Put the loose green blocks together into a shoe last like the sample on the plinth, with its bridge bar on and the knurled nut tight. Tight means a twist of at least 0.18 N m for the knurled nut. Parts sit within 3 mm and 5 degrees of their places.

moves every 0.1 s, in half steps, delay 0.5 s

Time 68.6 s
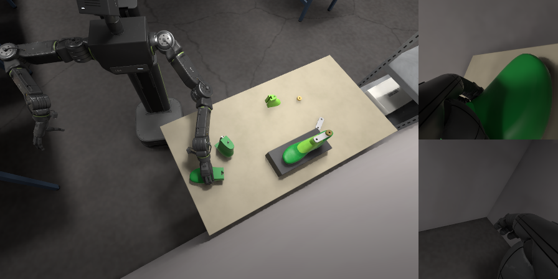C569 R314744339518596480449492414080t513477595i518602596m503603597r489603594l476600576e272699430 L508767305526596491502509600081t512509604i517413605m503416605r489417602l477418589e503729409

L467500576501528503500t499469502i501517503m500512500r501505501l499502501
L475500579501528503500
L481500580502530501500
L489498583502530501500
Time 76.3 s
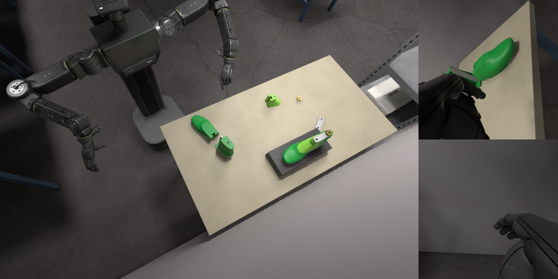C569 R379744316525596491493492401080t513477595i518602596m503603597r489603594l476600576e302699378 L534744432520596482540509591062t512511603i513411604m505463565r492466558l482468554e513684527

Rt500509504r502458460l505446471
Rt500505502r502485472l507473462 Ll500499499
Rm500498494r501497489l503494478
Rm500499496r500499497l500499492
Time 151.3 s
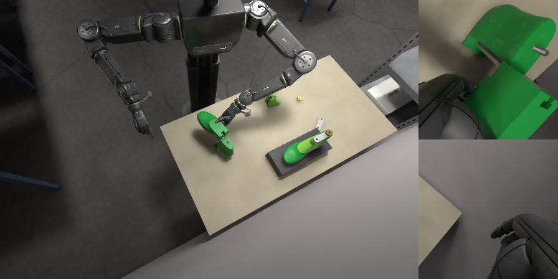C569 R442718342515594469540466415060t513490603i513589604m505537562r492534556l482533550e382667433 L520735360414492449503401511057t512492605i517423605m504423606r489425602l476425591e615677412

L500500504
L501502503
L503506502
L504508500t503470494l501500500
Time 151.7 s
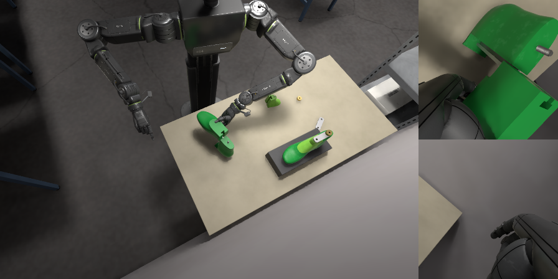C569 R442718342515594469540466415060t513490603i513589604m505537562r492534556l482533550e382667433 L519736361414492449503401511057t512492605i517423605m504423606r489425602l476425591e615678412

L503506502
hold
hold
hold
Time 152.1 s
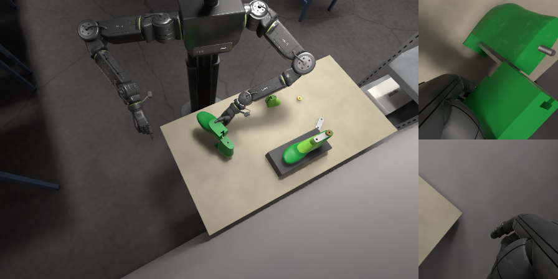C569 R442718342515594469540466415060t513490603i513589604m505537562r492534556l482533550e382667433 L519737361414492449503401511057t512492605i517423605m504423606r489425602l476425591e615679412

hold
hold
hold
hold
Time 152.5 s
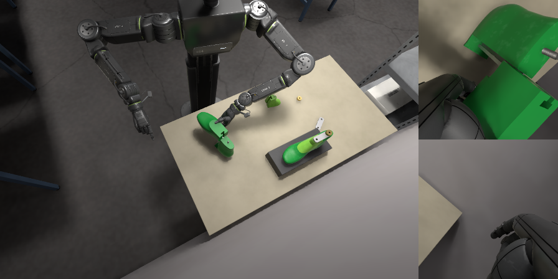C569 R442718342515594469540466415060t513490603i513589604m505537562r492534556l482533550e382667433 L520738360414492449503401511057t512492605i517422605m504423606r489425602l477425591e615680413

hold
hold
hold
Li500520500m500510499l499501500
hold
hold
hold
Li500519499r500504500l501502501
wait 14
Li499520500r501505500l499502501
hold
hold
Ll501501500
hold
hold
hold
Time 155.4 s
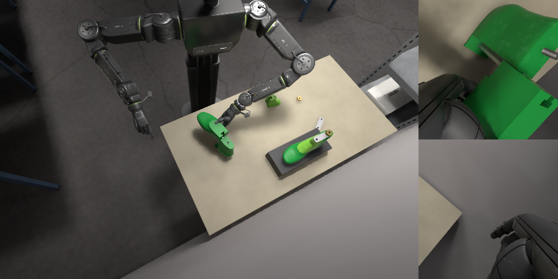C569 R442718342515594469540466415060t513490603i513589604m505537562r492534556l482533550e382667433 L520738360414492449503401511057t513492605i518422605m504423606r489425602l477425591e615680413

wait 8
Ri501500500m500500504r500500501
Ri502500500m499504519r500498510l501499503
Ri504500501m498524537r499507531l501501522
Rm499544536r497533545l497520539
Rm500543522r498555534l493549533
Ri501500500m499531506r499542515l492550514
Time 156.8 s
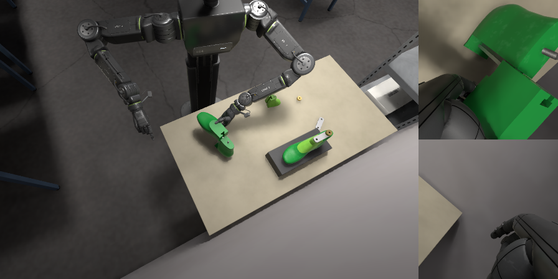C569 R442718342515594469540466415060t513490603i513589604m505537562r492534556l482533550e382667433 L520738360414492449503401511057t513492605i517422605m504423606r490425602l476425591e615680413

Rm500515500r500522500l498532498 Lt500470493i500520499
Rr500511498l500514494
R502494504t500502501i500494501m500497500r500501499l501501500 L502498501
R511472505499494502500t500504501i500492501m500495500r500497499 L502502501
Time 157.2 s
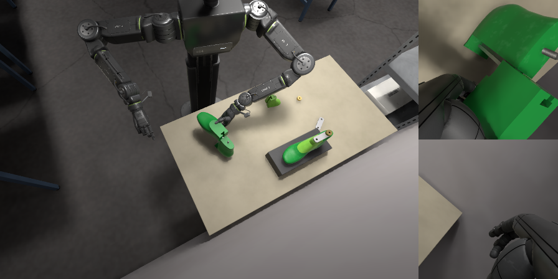C569 R442718342515594469540466415076t513490603i517589604m504567603r490551597l481541583e382667433 L520738360414492449503401511057t513492605i517422605m504423606r490425602l476425591e615680413

R526450504495486504500t500504501i500494501m500495500r500496500 L503508499502500501500
R549448504493474507500t500505501m500496500r500498500 L504518500
R569462502490464508500 L504528500503500499500
R581480502489460510500 L503538502
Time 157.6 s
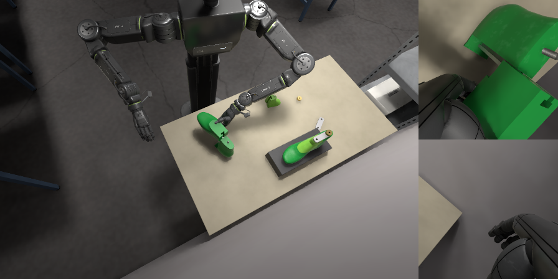C569 R442718342515594469540466415080t513490603i517589604m504589605r489587603l476585588e382667433 L520738360414492449503401511057t513492604i518423605m504423606r490425602l476425591e615680413

R583490502488458512500 L502544501
R583496502488456512500t500499500 L502548501
R582500504488456512500t500504501i500496501m500498500 L502548501
R581502502489456510500t500500499i501500500m499500500 L502544504
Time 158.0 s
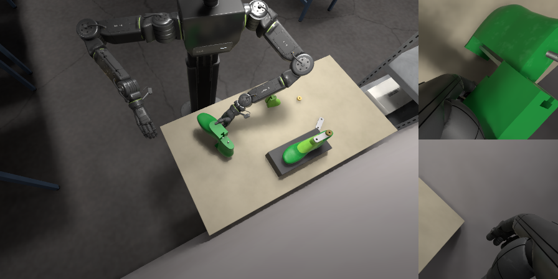C569 R449710342516593468552465422074t513495605i517582605m504582605r489582602l477582589e382665430 L520741360414492449503401510057t512492604i518423605m504423606r490425602l476425591e614683413

R582504504489456510500t500504501i500499500m500499500 L501536506
R582506504488456512500t500510501i500495500m500497500 L501526506
R583504502488456512500t500518501i499490501m500495500 L500518504
R583504502488456512500t500514501i500493501 L501508503
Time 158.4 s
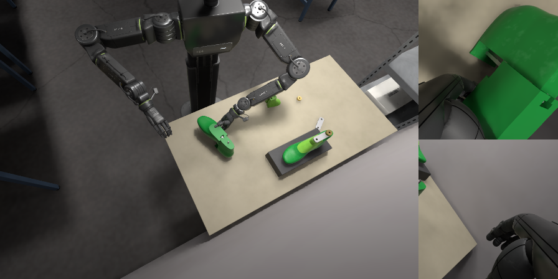C569 R461709341517593466570465438073t513496605i517581606m504582605r489582602l477582589e384664423 L520749360414493449503401510057t512492604i518423605m504423606r490425602l476425591e613687414

R584506500489456510500t500490498i500507499m500504500
R583510502488456512500m500505500 Lt502470494r500505500
R582512504488456512500
R581512505488456512500e556498429
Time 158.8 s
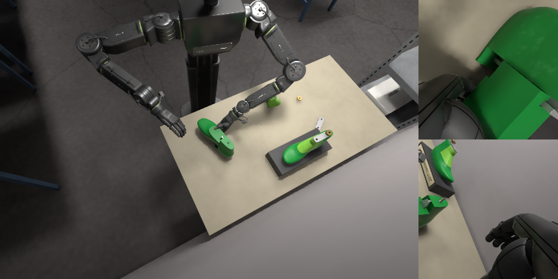C569 R475710341520592465586467462061t513504606i518577606m503579605r489582602l477582589e388663411 L520755360414493449503401510057t512492604i518423605m504423606r490425602l476425591e611694416

R581514505488456512500e562498430
R582512504488456512500
R583512502488456512500
R583514502489456510500
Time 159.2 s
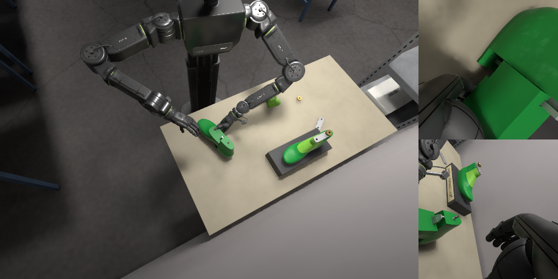C569 R490712341523591465595472488068t513500605i518580606m503581605r489582602l477582589e395663397 L520757360414493449502401510057t513492604i518423605m504423606r490425602l476425591e611695416

R581518502489456510500
R581520502489456510500
R580522504488456512500
R580530504488456512500e593520456
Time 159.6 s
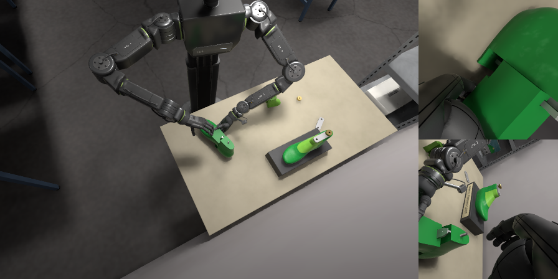C569 R504715341526590466596479516071t513497605i517582605m503581605r489582602l477582589e405663385 L520757360414493449502401510057t513492604i518423605m504423606r489425602l476425591e611695416

R575538504488458512500
R562552503490466508500
R546560502492476505500
R524548503
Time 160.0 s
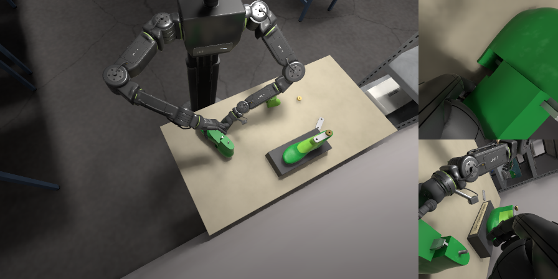C569 R521719340529590468588488546071t513497605i517582605m503581605r489582602l477582589e422668373 L520757360414493449502400510057t513492604i518423605m504423606r489425602l476425591e611695416

hold
hold
R500500504499500502500
hold
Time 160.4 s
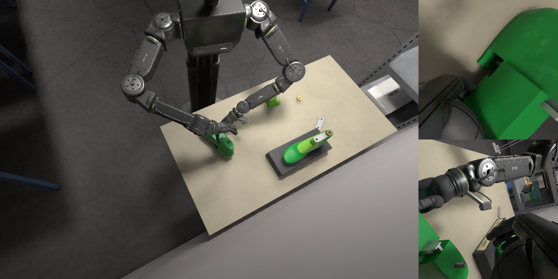C569 R532727340531590469576496565071t513497605i517582605m503581605r489582602l477582589e437673368 L520757360414493449503401510057t513492604i518423605m504423606r489425602l476425591e611695416

hold
hold
hold
R498496503 Lt503470494
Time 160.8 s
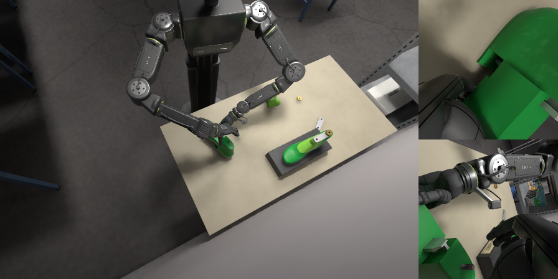C569 R533731340531590469575496566071t513497605i517582605m503581605r489582602l477582589e438675368 L520757360414493449503401510057t513492604i518423605m504423606r489425602l476425591e611695416

R495496504 L498496503
hold
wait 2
R502516501
R503532499500498500500
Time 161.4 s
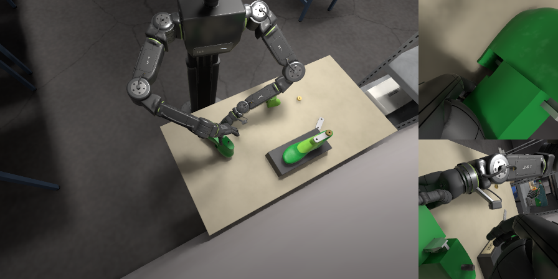C569 R533731341531590469575497566071t513497605i517582605m503581605r489582602l477582589e439675368 L520757360414493449503401510057t513492604i518423605m504423606r489425602l476425591e611695416

R504550498
R504558498498498499500e520532503
R503558499498498499500
R503550499
